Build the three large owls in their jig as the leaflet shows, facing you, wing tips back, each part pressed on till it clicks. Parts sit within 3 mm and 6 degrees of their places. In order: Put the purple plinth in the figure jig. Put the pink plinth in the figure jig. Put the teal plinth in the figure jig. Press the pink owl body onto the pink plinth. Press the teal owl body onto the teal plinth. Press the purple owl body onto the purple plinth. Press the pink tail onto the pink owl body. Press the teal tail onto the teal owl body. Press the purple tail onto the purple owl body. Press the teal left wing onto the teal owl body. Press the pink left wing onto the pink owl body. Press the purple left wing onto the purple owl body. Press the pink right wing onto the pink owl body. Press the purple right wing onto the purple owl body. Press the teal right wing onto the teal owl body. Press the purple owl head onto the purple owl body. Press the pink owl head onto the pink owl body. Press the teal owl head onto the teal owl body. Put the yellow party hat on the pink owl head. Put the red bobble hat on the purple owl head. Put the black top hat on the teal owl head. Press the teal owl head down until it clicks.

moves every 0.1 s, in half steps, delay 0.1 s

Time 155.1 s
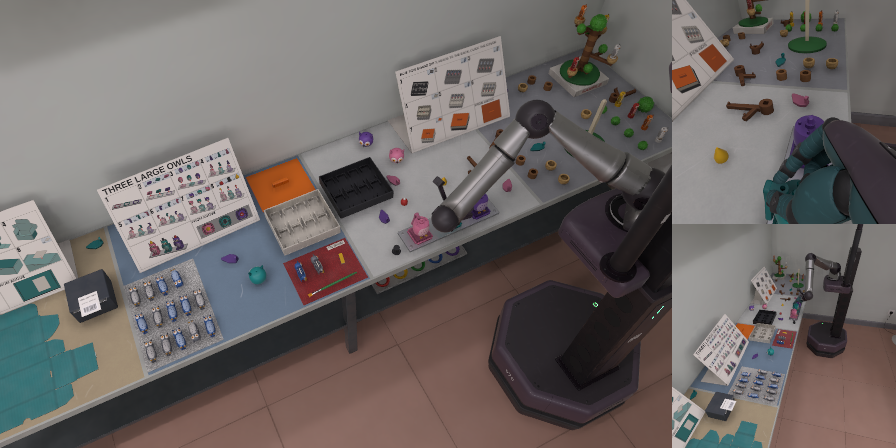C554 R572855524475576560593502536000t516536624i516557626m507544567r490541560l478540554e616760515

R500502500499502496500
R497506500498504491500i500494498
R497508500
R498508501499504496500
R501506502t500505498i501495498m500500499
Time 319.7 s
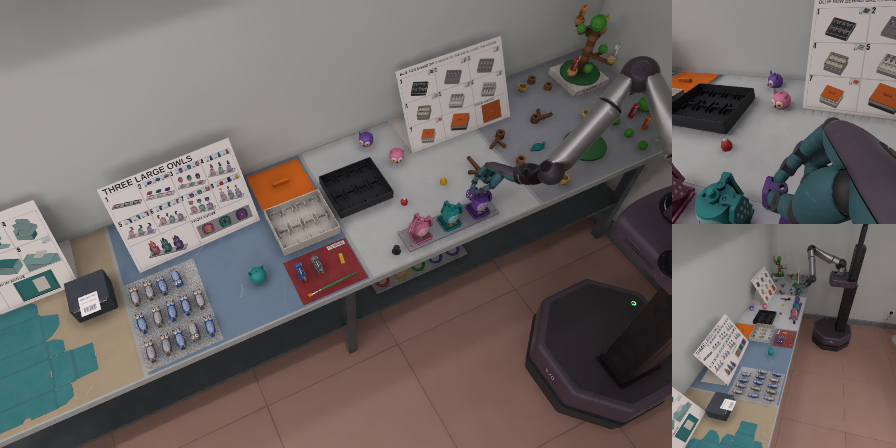C554 R595850531434572479465496594000t515537624i516558625m507544566r490542559l478541553e699769562

R506538495492504503500m500500501r500500501l500499501e500550513
hold
Rm500499502
hold
hold
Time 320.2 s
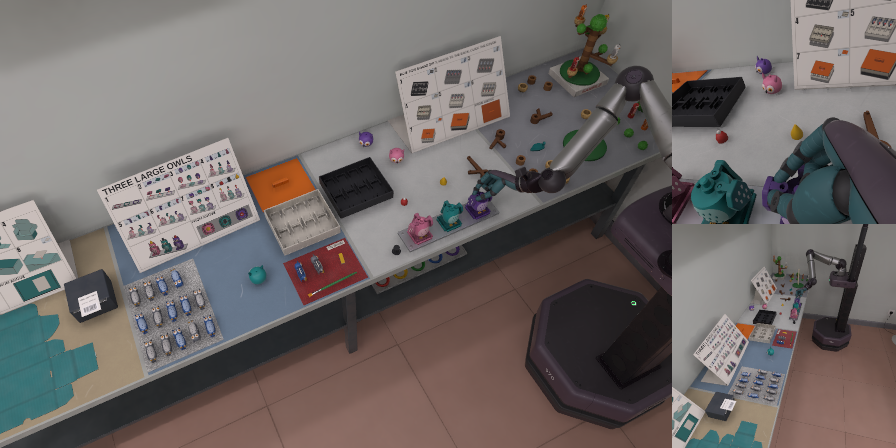C554 R595856530431569477469500595000t515537624i516558625m507544567r490542560l478540554e699776564

hold
R503500500503500500500
R504500499508498501500t501505499
R503502498511496501500i501495498
R503504498511496501500m500501499
R502506499508498501500
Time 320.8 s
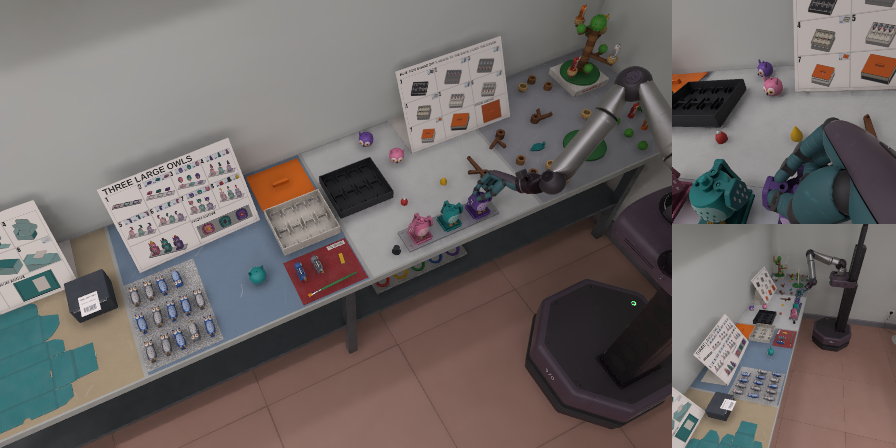C554 R596856530431570479467496594000t515537625i516558625m507543568r490542560l478540554e698776563

R500506500
R500506500
R500504500
hold
R501502502
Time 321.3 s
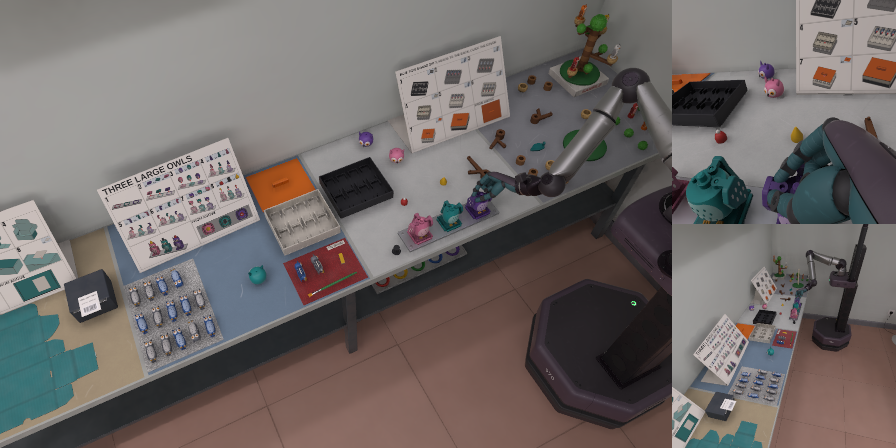C554 R595858531431570481467494594000t515537625i516558625m507544567r490542560l478540554e697777563

hold
hold
R502500499t500506498
Rt499507497i501493498m500500499r500500499l501501499
Rt499508497i501492498m500500498r500501498
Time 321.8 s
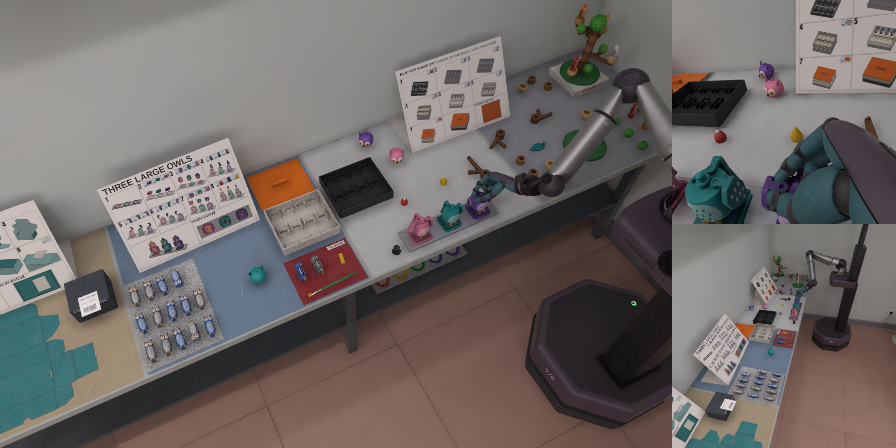C554 R595858531431570481467494594000t516537624i516558625m507544567r490542560l478540554e697777563

Rt499509497i501491497m500500497l500501498
Rt500505499i501496499m500500499r500500499l500500499
Rt500500501i500501500m500500502r500499501l500499501
R503498500t500498500i500503500m500500502
Rt500496500i500504500
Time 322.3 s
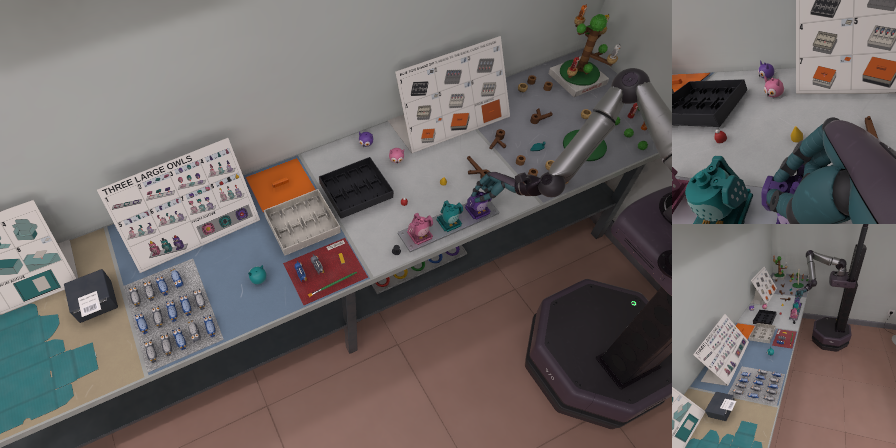C554 R595858531431570481467494594000t516537625i516559626m507544566r490542559l478540553e697777563

hold
R502498499
Ri499499500
hold
R502498499497500500500i500499500
R498496501492500496500
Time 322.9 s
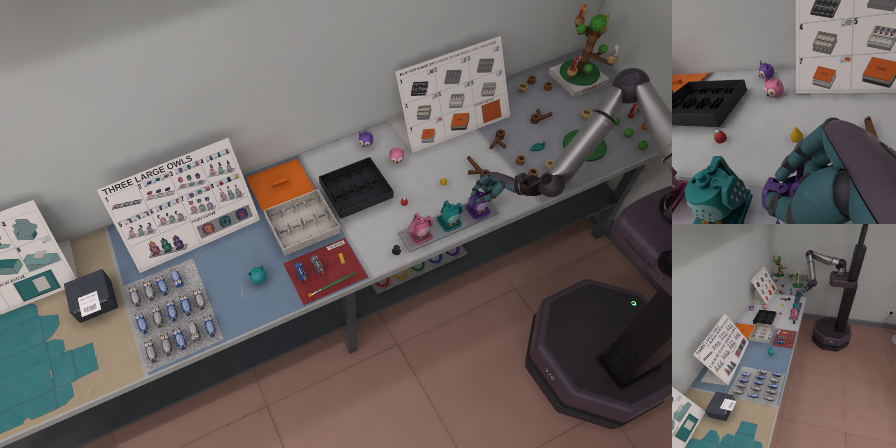C554 R595858531431570481467494594005t516533624i516561626m507545567r490541559l478540554e697777563

R498494501488498494500
hold
R500494497
hold
Rt500499500m500500502r500500502l500500502
